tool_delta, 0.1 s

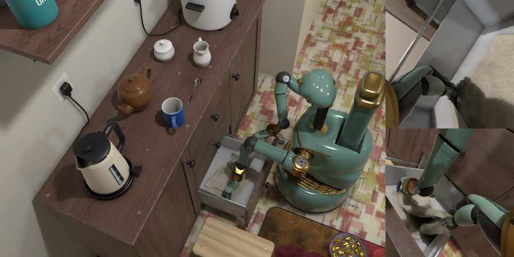R 158 1771 1028, -17 97 -15, -98 -14 16, 0, tips 12 34 106, 17 41 105, 2 39 106. L 2 1946 827, -4 97 -24, 59 22 78, 0, tips 11 -36 105, 19 -39 104, 3 -42 107. Camera 2068, -8 84 54, 100 10 0

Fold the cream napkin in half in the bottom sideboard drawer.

R500500500t502515495i499491496m501495497 L500499501494500499500t503486496i498507497m501507496
